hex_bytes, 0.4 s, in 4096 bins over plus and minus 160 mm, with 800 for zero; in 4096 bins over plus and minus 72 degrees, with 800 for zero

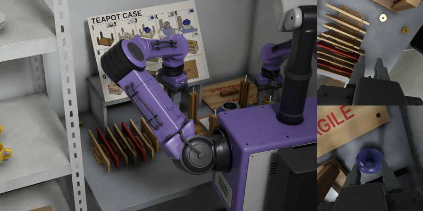R 428 1084 1711, 0 100 1, 99 0 16, 45. L 51 921 1434, 0 100 0, 61 0 -79, 24. Base. Camera 1133, 0 54 84, 100 -1 0

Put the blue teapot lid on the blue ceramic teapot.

80680686A80080080086B800800800800800800BFF800800800
